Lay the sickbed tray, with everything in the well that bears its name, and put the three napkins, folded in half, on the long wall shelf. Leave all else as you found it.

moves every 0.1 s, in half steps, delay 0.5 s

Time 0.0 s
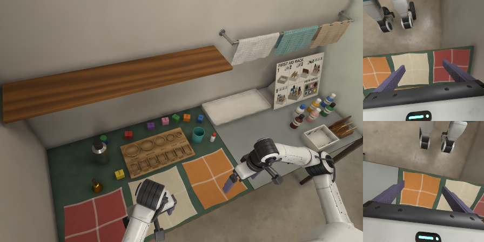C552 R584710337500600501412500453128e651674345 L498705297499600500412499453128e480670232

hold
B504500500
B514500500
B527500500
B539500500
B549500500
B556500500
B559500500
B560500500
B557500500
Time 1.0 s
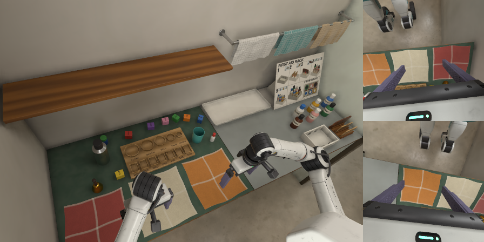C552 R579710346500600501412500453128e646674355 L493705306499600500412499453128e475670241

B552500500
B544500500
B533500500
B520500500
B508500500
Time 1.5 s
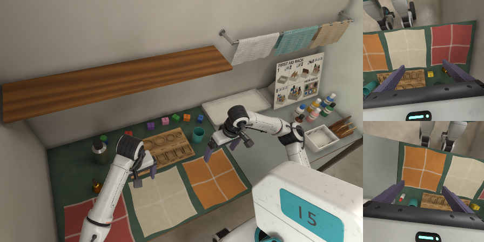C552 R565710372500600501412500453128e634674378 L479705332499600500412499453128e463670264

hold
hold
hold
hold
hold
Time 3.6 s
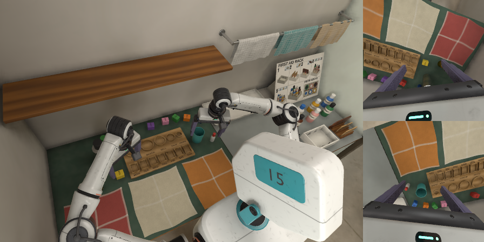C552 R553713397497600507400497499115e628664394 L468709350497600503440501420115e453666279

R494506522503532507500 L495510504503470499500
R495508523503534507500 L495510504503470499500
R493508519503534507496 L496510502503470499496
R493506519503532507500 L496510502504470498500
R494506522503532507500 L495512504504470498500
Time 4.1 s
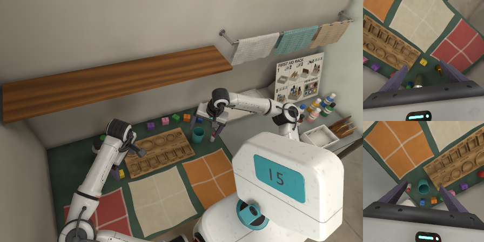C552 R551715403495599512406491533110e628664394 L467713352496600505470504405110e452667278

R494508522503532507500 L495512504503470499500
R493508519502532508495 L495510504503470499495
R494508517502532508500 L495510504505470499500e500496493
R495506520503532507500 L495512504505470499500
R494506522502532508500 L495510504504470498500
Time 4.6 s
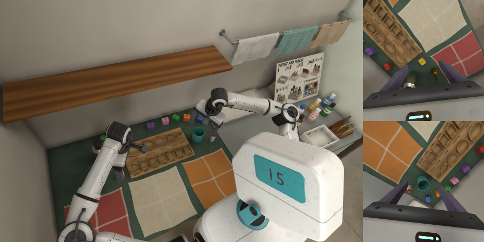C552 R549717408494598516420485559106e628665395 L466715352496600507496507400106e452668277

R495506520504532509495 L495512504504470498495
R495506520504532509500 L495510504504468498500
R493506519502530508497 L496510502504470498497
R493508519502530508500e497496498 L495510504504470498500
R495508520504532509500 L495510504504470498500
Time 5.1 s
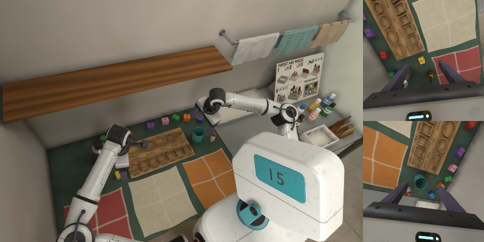C552 R548719414493598521444479580101e627665395 L465719354495599509526510404101e451668276

R494506522503532511500 L496510502505470499500
R494506522501532510496 L495512504505470499495
R495508520501532510500 L495512504505470496500
R493508519503532511497 L495510504505470496500
R495506520503532511500 L495510504504470498500
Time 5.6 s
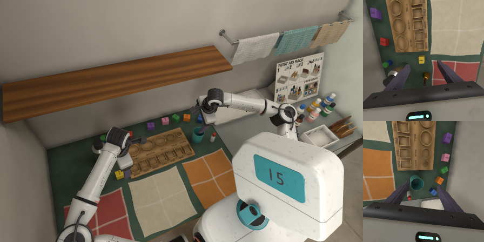C552 R546721420492596525473473593093e626665395 L463722355494599511553513416093e451669275

R494506522503530511500 L495512504504470498496e500498496
R494506522503530511500 L495512504505470496500e500498496
R493506519502530513495 L495510504505470496497
R493506519502530513500 L495510504505470496500
R496508521502532513500 L495510504505470496500
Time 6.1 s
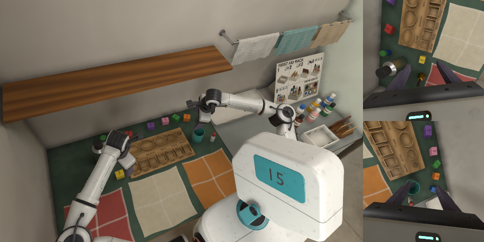C552 R544723426491595530506471595086e625666395 L462724356493599514576514436088e451671274

R495508520502532513500 L495510504507470497500
R492506521503530511495 L497512505507470497495
R492506521503530511500 L495512504505470496500
R495506520502530513500 L495510504505470496500
R496508521502530515500 L495510504505470496500
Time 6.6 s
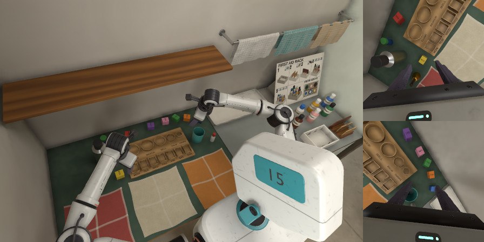C552 R543725432489593534537472589081e624668395 L460728357492598516592513462081e450671273

R495508520502530515496 L496510502506470494495
R495506520502530513500 L495510504506470494500
R493506519502530513497 L495510504505472496500
R492506521502530515500 L495512504505472496500e499498497
R494506522502530515500 L495512504506470494495e500496496
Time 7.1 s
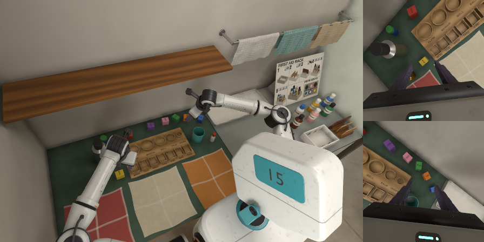C552 R541727437489592539565477573076e622669396 L459731358490598518599511491076e450673273

R495508520502530515500 L495510504506470494500
R494508517502528515496 L496510502506472494500
R494506517501526514500 L496508502505474496500
R495504516502524513500 L496506502505478496500
R495504511502516508500 L498506503504484498500
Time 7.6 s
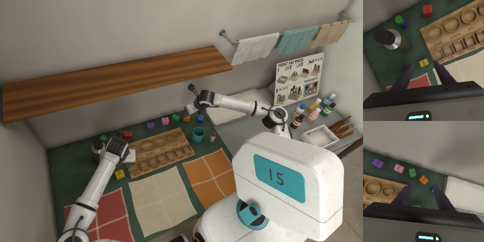C552 R539728443489589543586487550069e620671396 L458734359490597520598506520066e450674272

R498502508501510505500 L499504502503490499503
L500502500
R502500501500502500503 L500500500500498500500
R500500500500500500500 L500500500
L500500500500500500495
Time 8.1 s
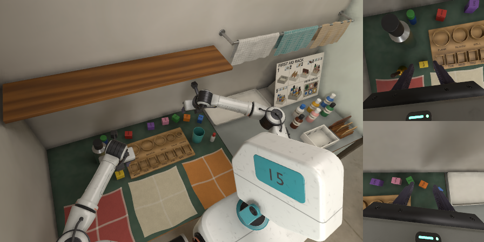C552 R538730448488587547596499526065e618673396 L457736360489597523590500544066e449674271

R500500500500500500496
Re501492498
hold
R500500500500500500506
hold
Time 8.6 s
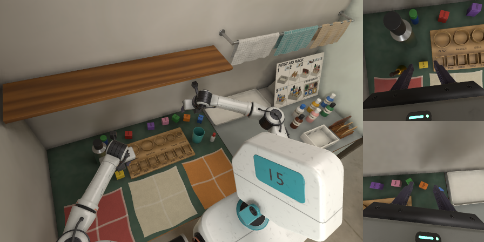C552 R537731449488587548597500523068e618674396 L457737360488597523588500547069e449674271

R500500500500498500500
R496502500500494500500
R493506500500490500497
R487510502500484500507
R482514503500476500497
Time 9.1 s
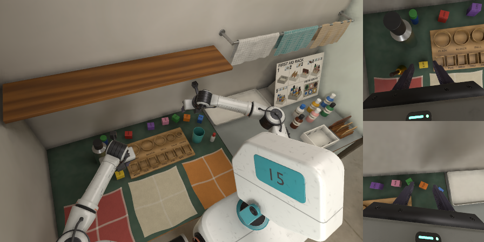C552 R538731449489587548597500523064e618673396 L457737360488597523588500547064e449674271

R479516504500472500500
R477518503500470500494
R477518503500470500504
R477516503502470501505
R477516503501470503500
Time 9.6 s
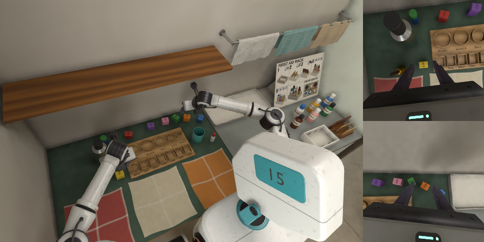C552 R535732449484587546594500533061e618674396 L457737360488597523588500547064e449674271

R477518503499470502500
R477518503500470500500
R477520500500470500496
R478528501500474500500
R481538505500478500500
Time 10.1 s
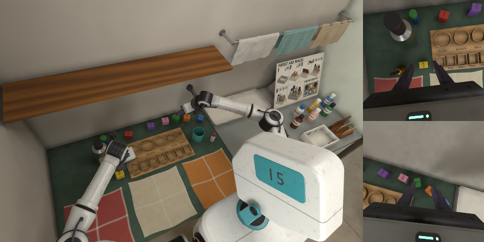C552 R529737450471587540581500559053e619678397 L457736360488597523588500547064e449674271

R485540505500486500500
R491540504
R495536504
R497528505
R497516501
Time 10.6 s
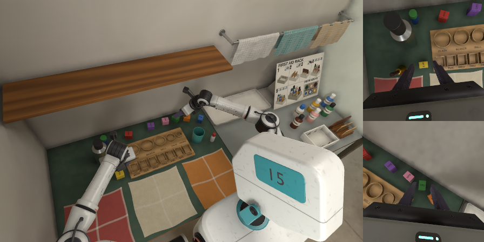C552 R523744450462587530562500578049e618684398 L457736360488597523588500547064e449674271

hold
hold
hold
R500498500500500500474
hold
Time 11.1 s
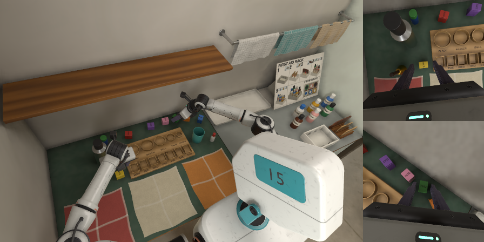C552 R520753451460587529559500581049e615690398 L457737360488597523588500547064e449674271

R500500500
hold
hold
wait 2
R500500500500500500494
hold
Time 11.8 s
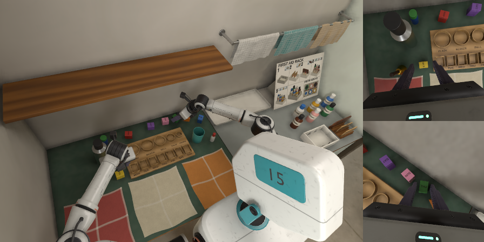C552 R520753451460587529559500581034e615690398 L457737360488597523588500547064e449674271

hold
R500488500
R501472498
R502454497
R501446491500502500500
R494448471500506500500
R488456446500512500500
R483476429500516500500
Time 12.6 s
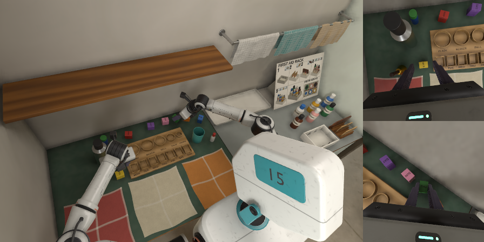C552 R520752451460587529559500581027e615690398 L457737360488597523588500547064e449674271

R478494416500518500500
R476502413498520499500
R476502413498520499500e470476488
R475504410500520500500e462476486
R476502408500520500500e452480482
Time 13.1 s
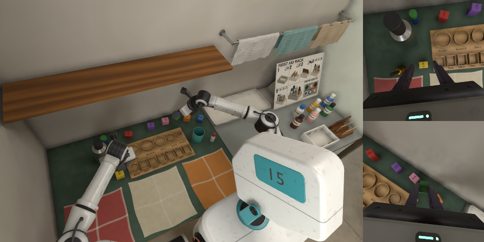C552 R519739444461587531563500578027e617682397 L457737360488597523588500547064e449674271

R475502410498522499500
R476504413498522499500
R476504413500520500500
R475504414500518500500
R479514426500514500500
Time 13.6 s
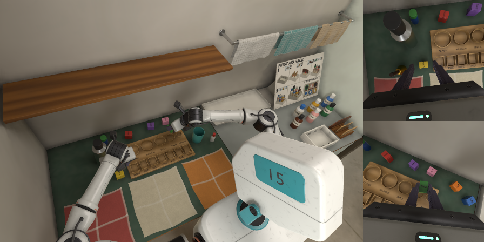C552 R513739420468587538576500565027e610676395 L457737360488597523588500547064e449674271

R484524441498510499500
R492526460497504501500
R497520477
R502512489
R499504497500500500500
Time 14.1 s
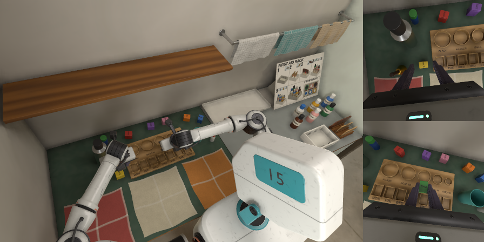C552 R507740396476587544588500548027e594673387 L457736360488597523588500547064e449674271

hold
hold
R501506498
R501514498
R499516497
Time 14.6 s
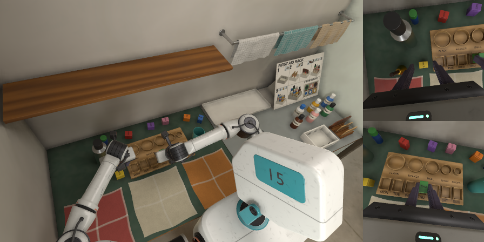C552 R505745386478587544590500545027e588675384 L457736360488597523588500547064e449674271

R499516497
R500516500
R500514500
R500508500
hold
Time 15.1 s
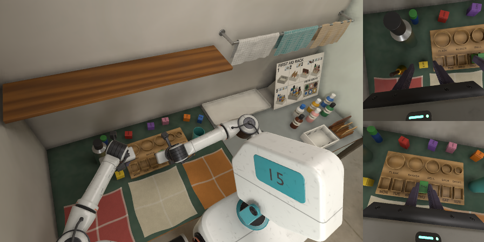C552 R505747385478587544590500544027e588676384 L457736360488597523588500547064e449674271

hold
R500504500500500500515
R500504500500500500513
hold
hold
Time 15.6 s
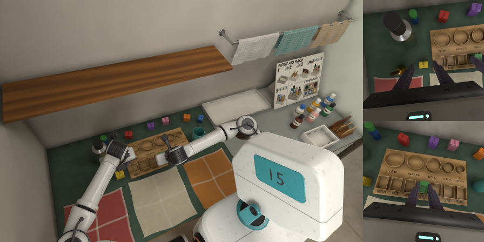C552 R504750385478587544590500544027e587677384 L457736360488597523588500547064e449674271

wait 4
R500486500
R502470501500500500503
R502456501
R505448508500498500507
R521450527501492498500
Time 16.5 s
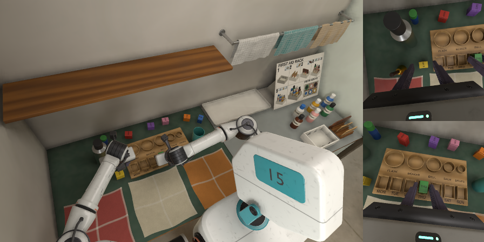C552 R504750385478587544590500544040e587678384 L457737360488597523588500547064e449674271

R538458545500488500503
R551466559500484500500
R556472565500480500504
R558474566498480499500e594492529
R559476569498480499500e590494522
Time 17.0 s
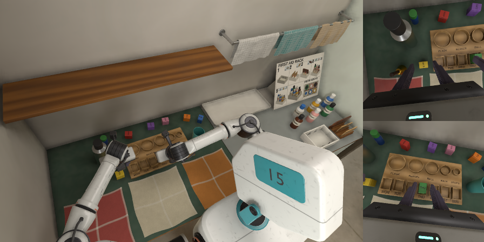C552 R505741386477587544589500545047e589673385 L457736360488597523588500547064e449674271

R557480568500480500500
R557486568500480500503
R557492568501478498500
R555496567500476500500
R554504566500474500500
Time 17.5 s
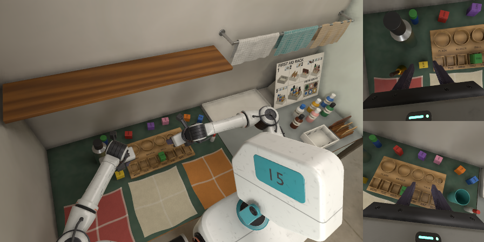C552 R519732402470587540581500559054e611670394 L457737360488597523588500547064e449675271

R553508563501474498500 L500502500500500500503
R553510563501474498500 L500514500
R553510563500474500500 L500526500500502500497
R553512563500476500500 L500536500
R551512562500476500500 L498542499500500500492
